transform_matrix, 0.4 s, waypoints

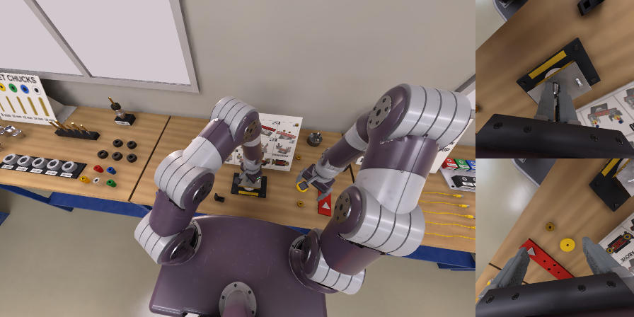R 334 -241 181, 1 0 -100, 64 77 0, 94. L 377 4 93, 0 0 -100, 71 71 0, 10. Base. Head 8 57. Camera 12 9 850, 53 8 -84, 14 -99 0
right matrix: -0.771 0.637 0.005 0.334 0.637 0.771 -0.003 -0.241 -0.006 0.001 -1.000 0.181; gripper: 0.094
left matrix: -0.709 0.706 0.001 0.377 0.706 0.709 -0.001 0.004 -0.001 0.000 -1.000 0.093; gripper: 0.010
base: 0.000 0.000 0.000
head: 0.145 0.998

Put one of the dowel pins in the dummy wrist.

right matrix: -0.771 0.637 0.005 0.334 0.637 0.771 -0.003 -0.242 -0.006 0.001 -1.000 0.181
left matrix: -0.708 0.706 0.001 0.377 0.706 0.708 -0.001 0.004 -0.001 0.000 -1.000 0.086; gripper: 0.000
